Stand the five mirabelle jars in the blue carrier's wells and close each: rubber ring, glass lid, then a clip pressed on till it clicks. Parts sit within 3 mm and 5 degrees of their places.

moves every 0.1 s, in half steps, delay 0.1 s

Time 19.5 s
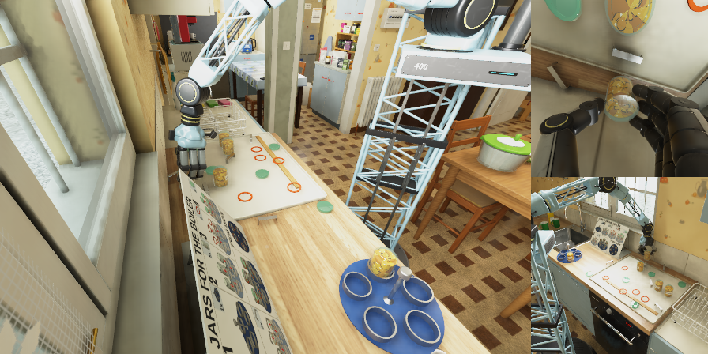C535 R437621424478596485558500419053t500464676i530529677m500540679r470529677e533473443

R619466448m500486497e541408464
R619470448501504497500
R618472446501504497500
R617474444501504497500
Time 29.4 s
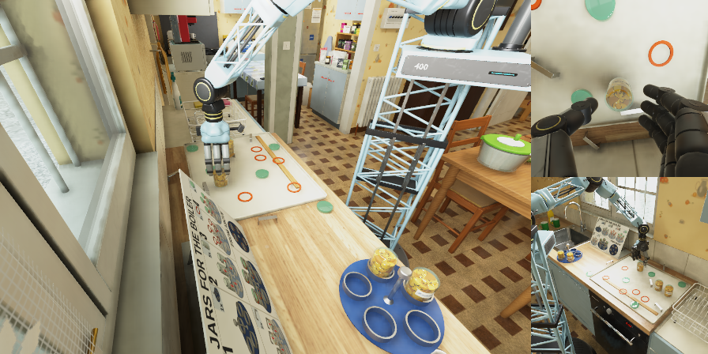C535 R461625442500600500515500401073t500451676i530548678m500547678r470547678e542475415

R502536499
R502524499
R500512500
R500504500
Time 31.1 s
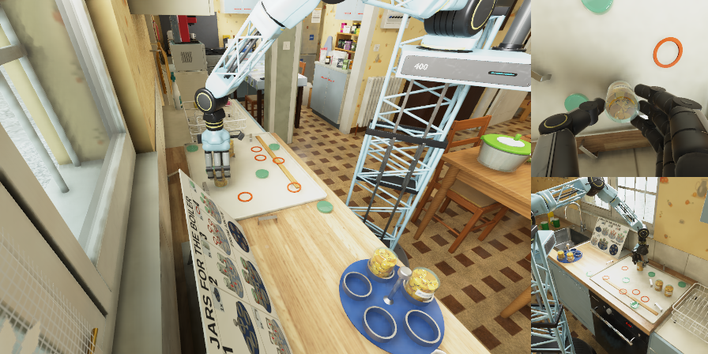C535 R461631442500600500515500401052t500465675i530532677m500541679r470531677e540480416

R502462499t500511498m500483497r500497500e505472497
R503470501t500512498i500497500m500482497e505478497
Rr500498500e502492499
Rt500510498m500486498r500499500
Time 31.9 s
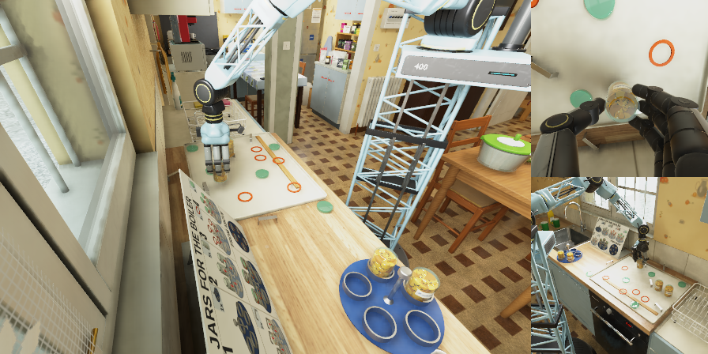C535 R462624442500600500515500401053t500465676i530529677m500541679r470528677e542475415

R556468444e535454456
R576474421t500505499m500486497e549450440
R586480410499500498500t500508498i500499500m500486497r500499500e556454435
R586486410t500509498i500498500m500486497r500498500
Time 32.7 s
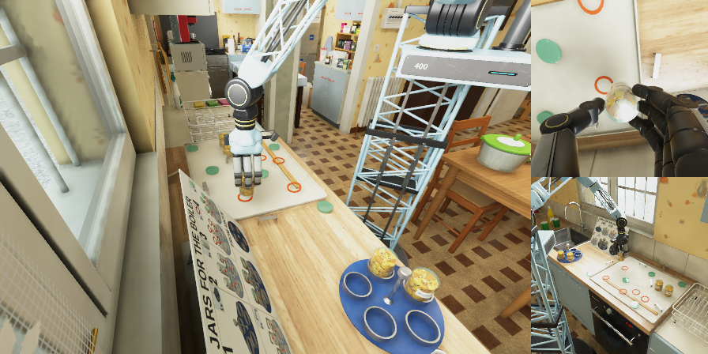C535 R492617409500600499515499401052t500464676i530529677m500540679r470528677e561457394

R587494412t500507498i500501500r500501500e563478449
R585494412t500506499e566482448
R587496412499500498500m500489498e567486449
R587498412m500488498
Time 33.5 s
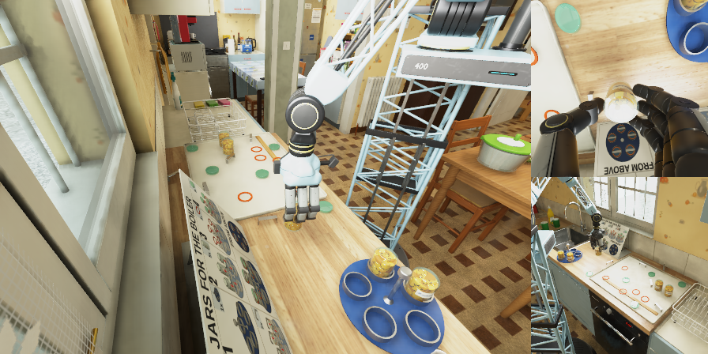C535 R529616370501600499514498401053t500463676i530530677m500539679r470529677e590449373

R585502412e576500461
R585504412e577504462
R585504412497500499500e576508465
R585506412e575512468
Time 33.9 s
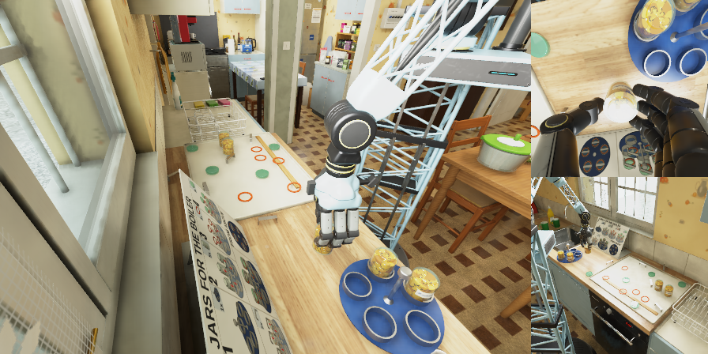C535 R547617351501600498514498401053t500463676i530530677m500539679r470529677e606449364

R576510421e568516471
R564514433e555520475
R543518454e534520482
R525520473e515518489
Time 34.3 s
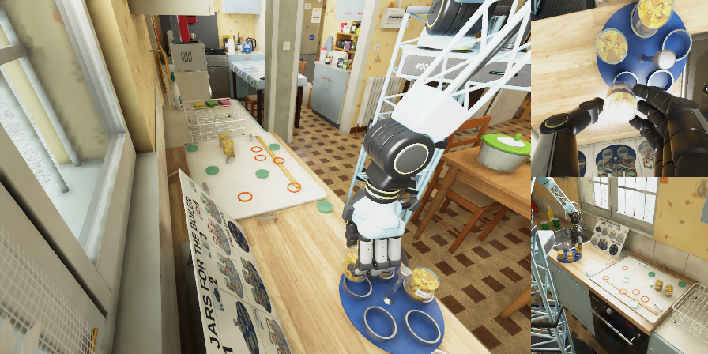C535 R562620334502600498514498401053t500463676i530530677m500539679r470529677e621453357

R510516489e502512495
R503506497e497504499
Re496498502
hold
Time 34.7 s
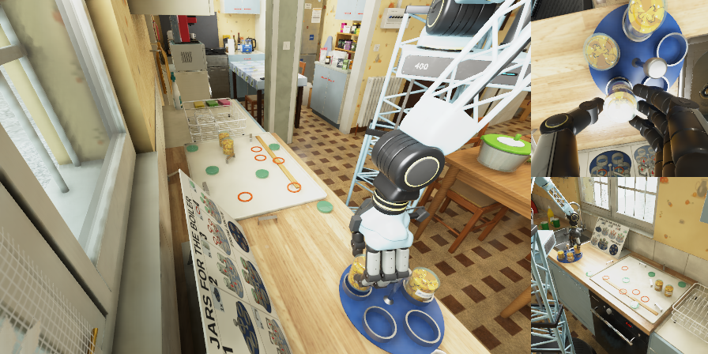C535 R564623332502600498514497401053t500463676i530530677m500539679r470529677e624456355

R500498500500502500500
hold
hold
R499508503
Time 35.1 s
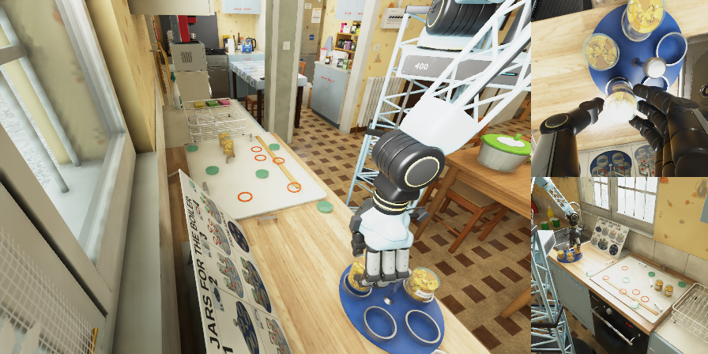C535 R564623332502600497513497401053t500463676i530530677m500539679r470529677e624456355

R500518504
R499524503
R498524501
R498522501
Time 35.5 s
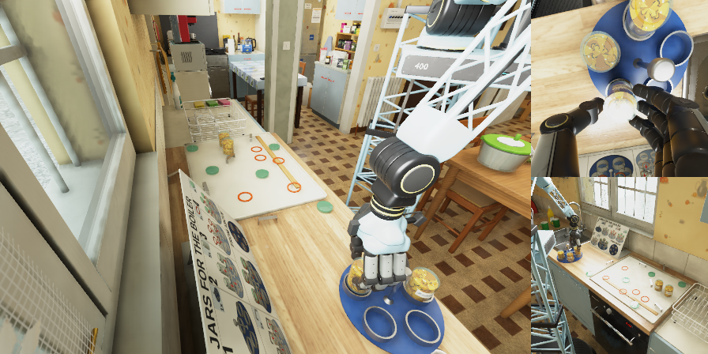C535 R564627332502600498513497401053t500463676i530530677m500539679r470529677e622458355

R500520500
R501516502
R501512502t500506499m500491499
R500504500t500502500m500497500
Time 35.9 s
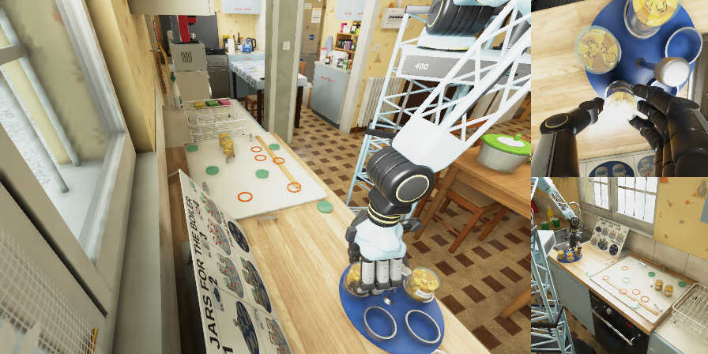C535 R564631333502600498513497401053t500464676i530530677m500539679r470529677e620462354

R500502500t500499500m500501500
R500500500i500501500r500501500
Rt500499500i500502500r500502500
Rt500499500m500501500
Rt500496500i500504500m500503500r500504500
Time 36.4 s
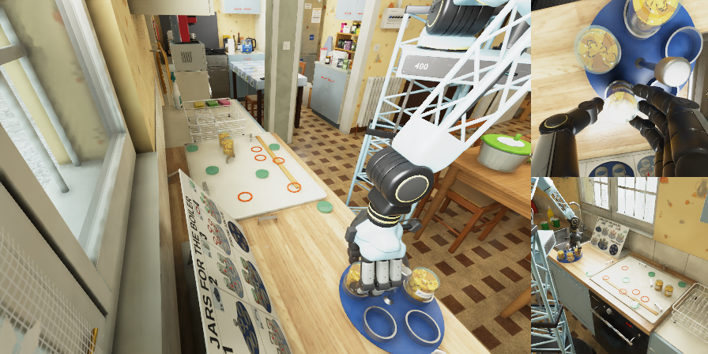C535 R564631332502600497513497401056t500462676i530531677m500541679r470530677e620462354

Rt500492500i500509501m500507500r500509501
Rt500491500i500512501m500508500r500513501
Rm500505500r500511501
Ri500506500m500501499r500507500
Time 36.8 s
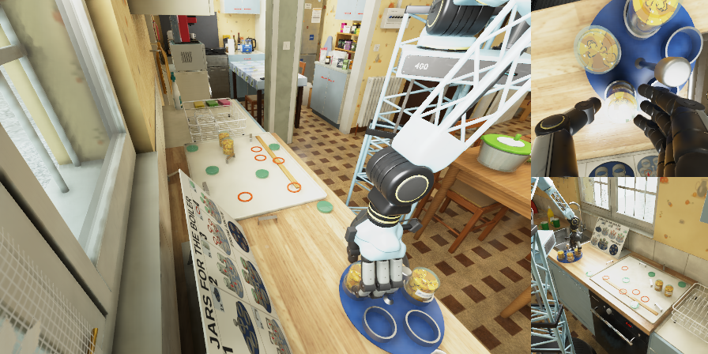C535 R564631332502600497513497401070t500455676i530541678m500548679r470540678e620462354

Rm500498500
R500488500m500498500
R500472500i500501500m500497500
R497452508
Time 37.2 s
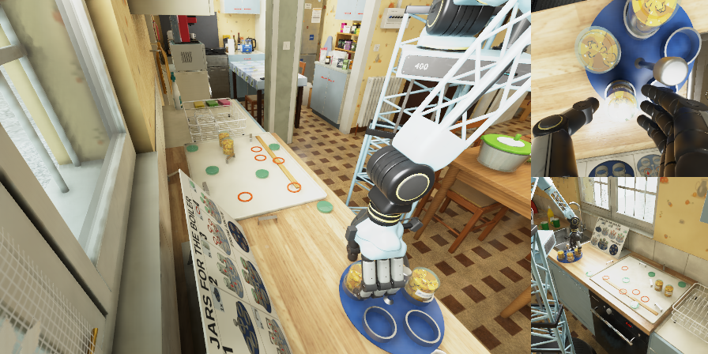C535 R564630332502600497513497401071t500453676i530544678m500547678r470544678e620461354

R489438520i500502500m500500499r500502500e513452514
R470442549500504500500t500497500i500503500m500502500r500503500
R452458582502510499500
R437474604502514499500
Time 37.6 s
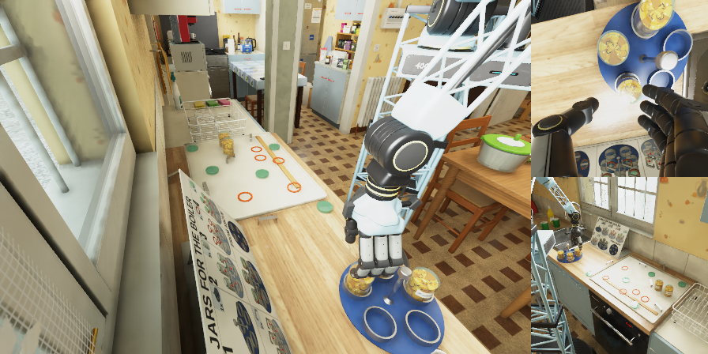C535 R560618340501600497511497401072t500452676i530546678m500546678r470546678e620451358

R432480606502518499500e435472536
R436486606502520499500e437482535
R438490605502522499500e435486536
R436492606500522500500e434488539
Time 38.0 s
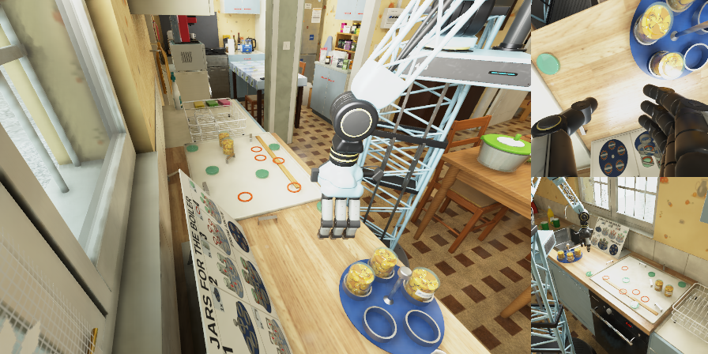C535 R547614363501600498497498400074t500450676i530547678m500547678r470547678e606445366

R435492607500524500500
R435494607503526501500
R436494606503528501500e438500537
R436496606502528499500e438506537
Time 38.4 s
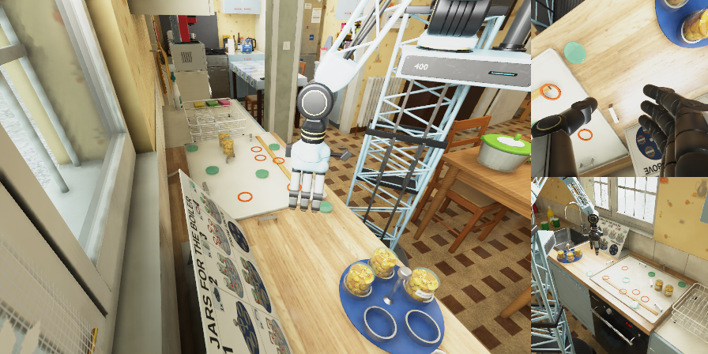C535 R533613386500600498479498402074t500450676i530547678m500547678r470547678e591443376

R435498607500528500500e439508539
R435498607500530500500
R436496606503530501500
R436498606503530501500
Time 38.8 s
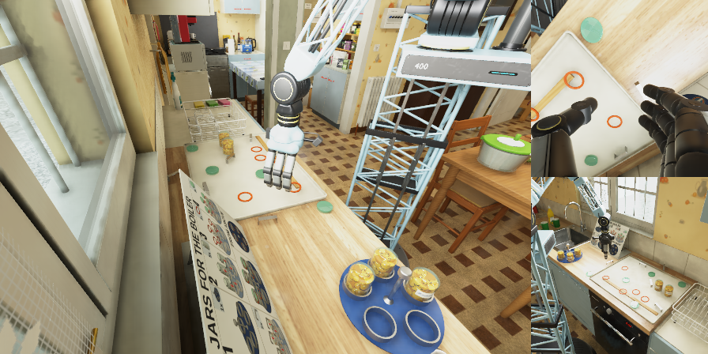C535 R519612409500600498458498409074t500450676i530547678m500547678r470547678e578444385

R435500607500530500500e442524542
R435500607500530500500e443526544
R434500605501530502500e444526546
R436500606503530501500e445528547
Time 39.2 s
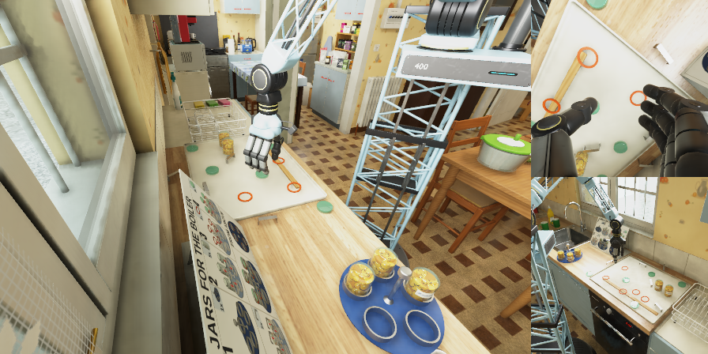C535 R505612432500600499439499421074t500450676i530547678m500547678r470547678e566449394

R436502606502528499500e446532549
R435502607500528500500e445536554
R435502607501526502500e448536555
R435502607501526502500e450538558
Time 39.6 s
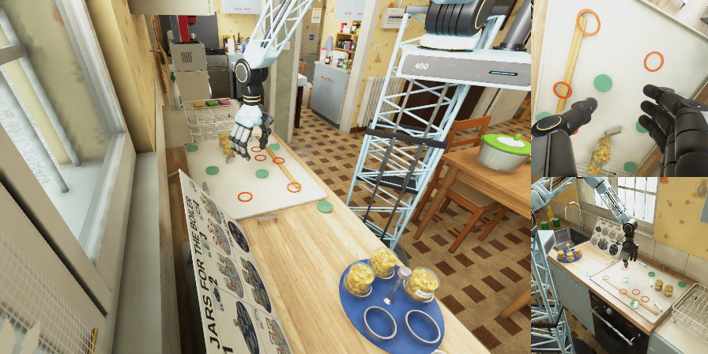C535 R492612455500600499424500436074t500450676i530547678m500547678r470547678e554456405

R436504604500524500500e450540563
R436506606500522500500e451542566
R435506607501520502500e454544567
R435508607501518502500e455550574
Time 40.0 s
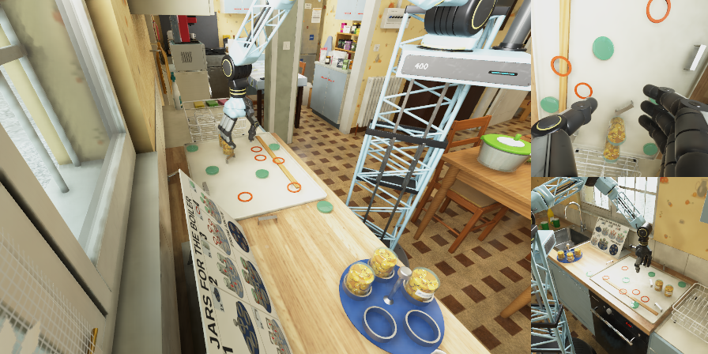C535 R478613478501600500414501450074t500450676i530547678m500547678r470547678e543465419

R436510604501516502500e458550576
R441512597501512502500e464550574
R449514585
R464518561501502502500
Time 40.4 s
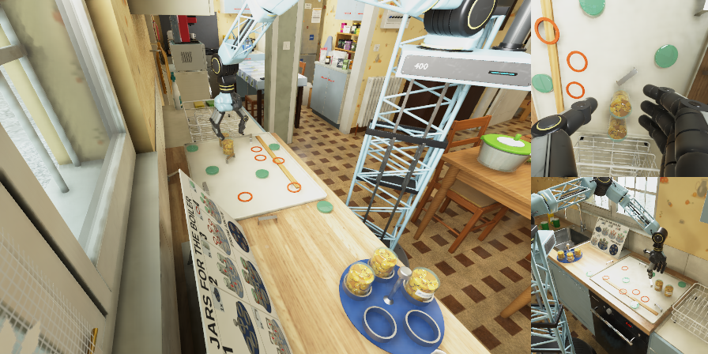C535 R465616500501600500409501459074t500450676i530547678m500547678r470547678e534476435

R477520537
R490516516
R498510505
hold
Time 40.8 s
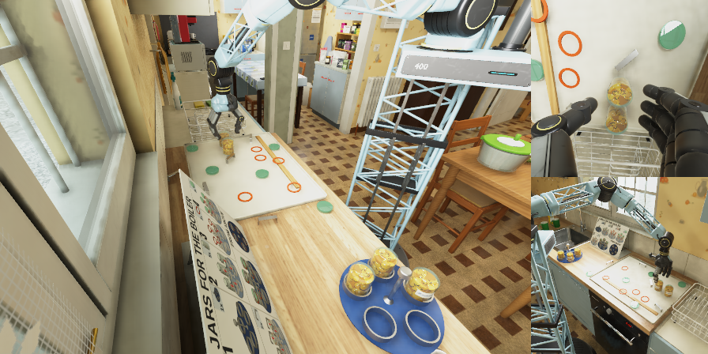C535 R461620507501600500409501460074t500450676i530547678m500547678r470547678e531483444

hold
hold
hold
R500518500
R500536500
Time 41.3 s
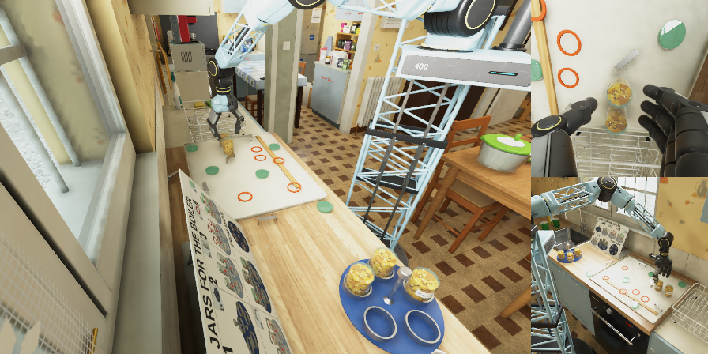C535 R461620507501600500409501459074t500450676i530547678m500547678r470547678e531483444

R501546502e495536504
R500546500
R502538499
R500524500
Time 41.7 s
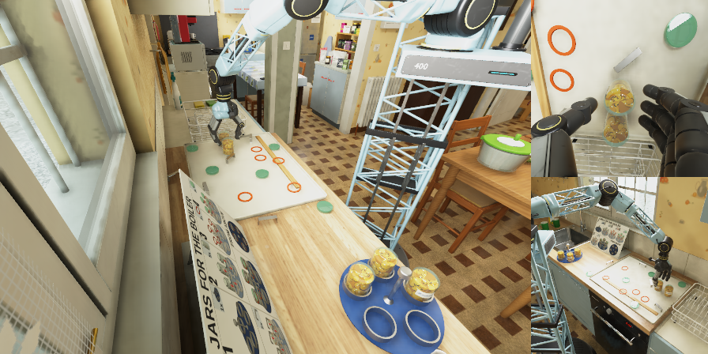C535 R461629507501600500409501460074t500450676i530547678m500547678r470547678e530490445

R499510503
hold
hold
Rt500502500i500498500m500498500r500498500
R502500499t500505500i500495500m500495500r500495500
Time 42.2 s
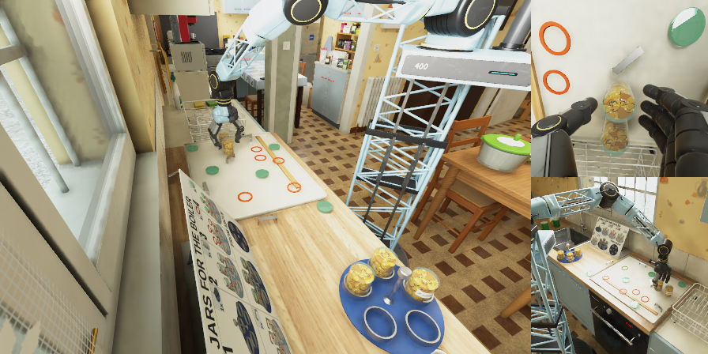C535 R461632508501600500409501459074t500450676i530547678m500547678r470547678e529492446

Rt500509500i500491500m500491500r500491500
Rt500511500i500489500m500489500r500489500
Rt500507500i500494500m500494500r500494500
Rt500505499r500498500
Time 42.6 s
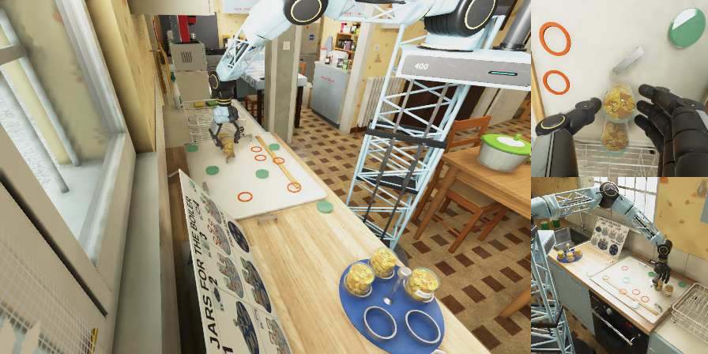C535 R461632507500600500409501459057t500459676i530538678m500538678r470538678e529492446

Rt500509498i500497499m500495499r500497499
Rt500514497i500494499m500492499r500494499
R500498500t500514497m500492498
R500490500t500514497i500493499m500488498r500493499
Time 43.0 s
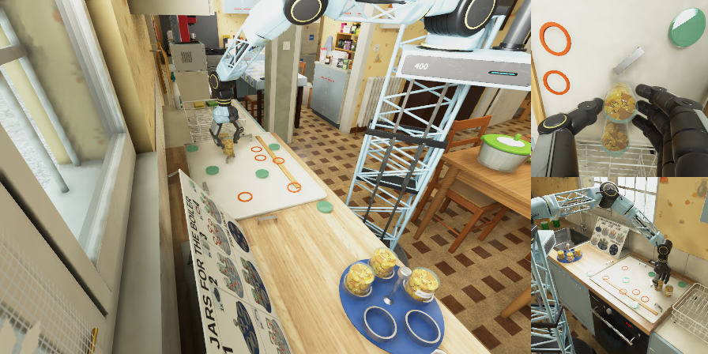C535 R461632507500600500409501459053t500463676i530534677m500539679r470534677e529492446

R500480500t500513497m500485497
R500466500i500495499m500483496r500495499
R500460500m500482497r500497500
R500470500m500483497
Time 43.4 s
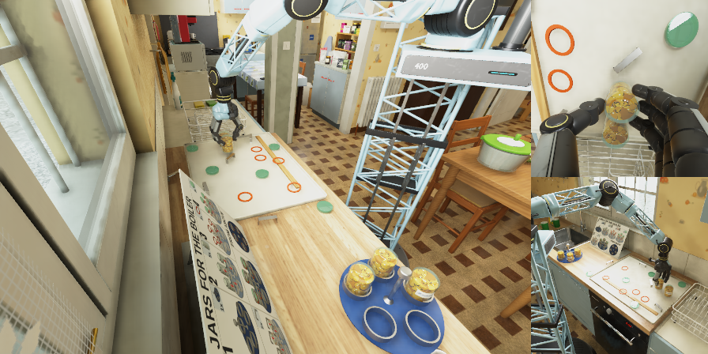C535 R461627507500600500409500459052t500465675i530528677m500541679r470528676e530489445

Rt500510498m500486498r500499500
Rt500509498i500499500m500487498r500501500
Rt500508498
R503496497t500507499i500501501
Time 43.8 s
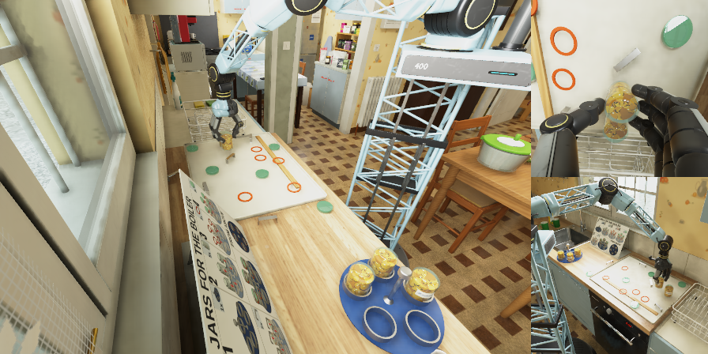C535 R461625507501600500409501459053t500465675i530528677m500541679r470528677e530486445

R512480483e507484477
R523464463t500506499m500486497r500501500
R538456430
R555454404t500506499i500501500m500488498e537432417
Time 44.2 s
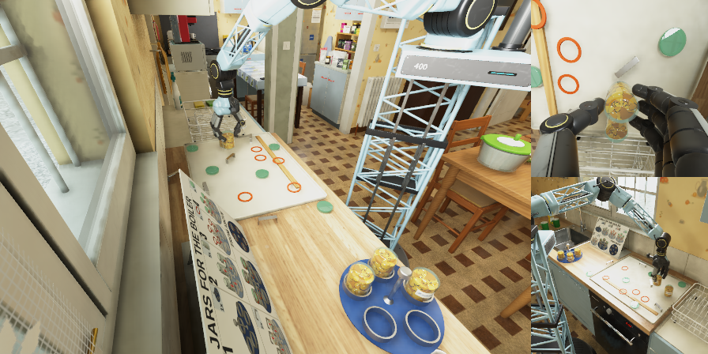C535 R464620502500600500409500460053t500464676i530529677m500540679r470529677e532482441

R564458389500502500500m500489498e545434407
R565462387m500488498e552436408
R566466386m500487498e555444413
R565466389e558450416
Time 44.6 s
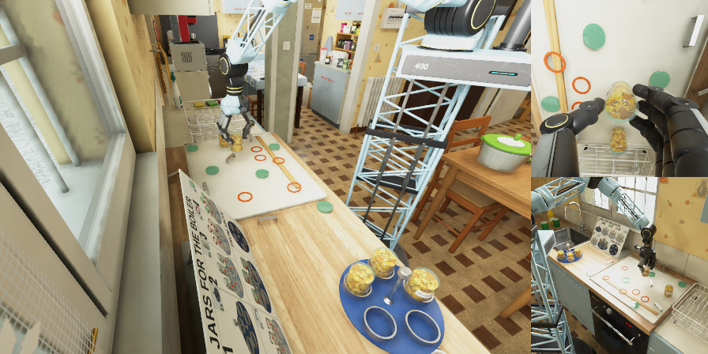C535 R477612479499600500408499460053t500464676i530530677m500540679r470529677e541468422

R565468389499502498500e563450421
R565470389e566454423
R565472389499502498500
R565472387
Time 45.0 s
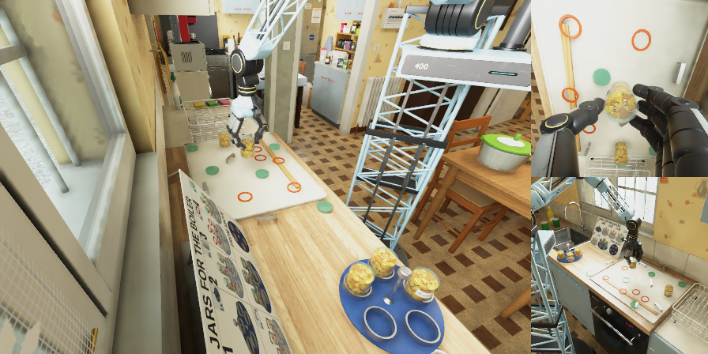C535 R490606455499600500408499461053t500463676i530530677m500539679r470529677e554456405

R565474387499502498500e577464432
R565476387e581470432
R565476387500502500500e584470437
R565476389e585470441
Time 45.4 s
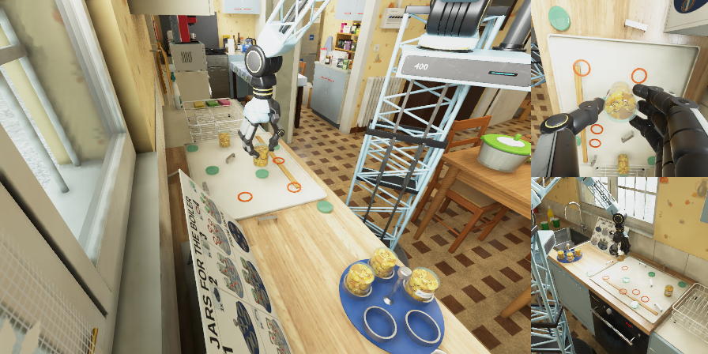C535 R504600430499600500407499463053t500463676i530530677m500539679r470529677e570448390

R565478389500502500500e586472447
R565480389e587480449
R565482387499502498500e588484453
R565482387499502498500e589486455
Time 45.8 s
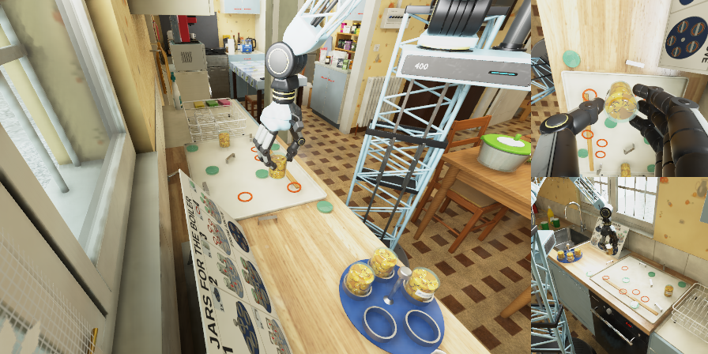C535 R517596406498600500407498464053t500463676i530530677m500539679r470529677e589442378

R565484387500502500500e589490459
R565484387500502500500e589492464
R565488387500502500500e588498466
R565488387500502500500e587502469
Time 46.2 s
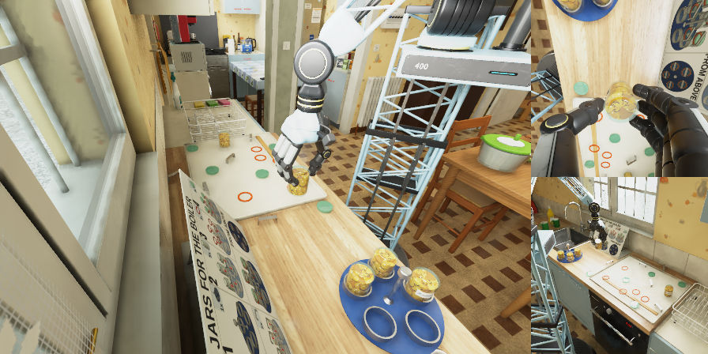C535 R531593381499600500406499466053t500463676i530530677m500539679r470529677e608439368

R565492387500502500500e583506471
R565494387498502501500e580512472
R565498387e579516475
R565502387498502501500e573522477
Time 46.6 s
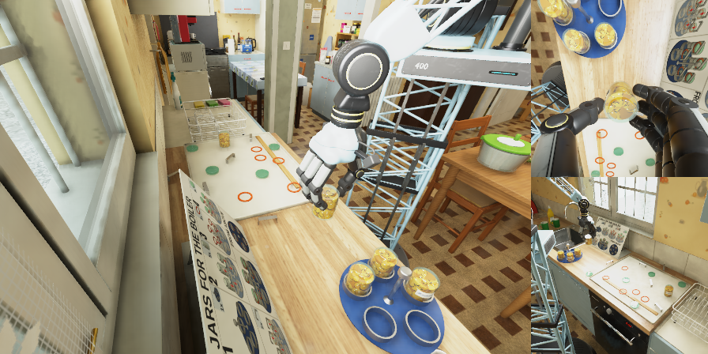C535 R545592356498600500406498467053t500463676i530530677m500539679r470529677e627441361

R565508387e567528478
R563514388e562534478
R561524388500502500500e555542477
R560534391e548550476
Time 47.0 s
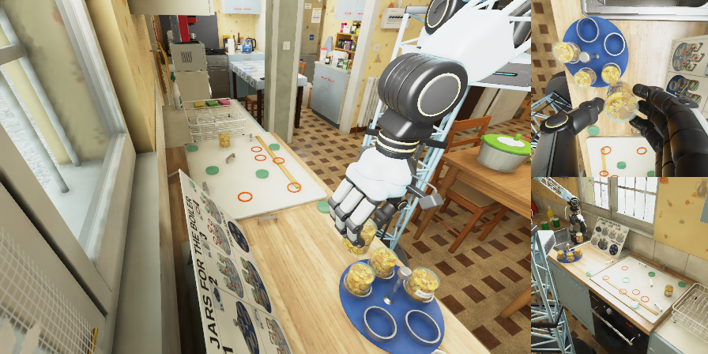C535 R558594332498600500405498468053t500463676i530530677m500539679r470529677e642447356

R554556402e534564473
R548578417e523574474
R531590444e504576476
R517588470e492564482
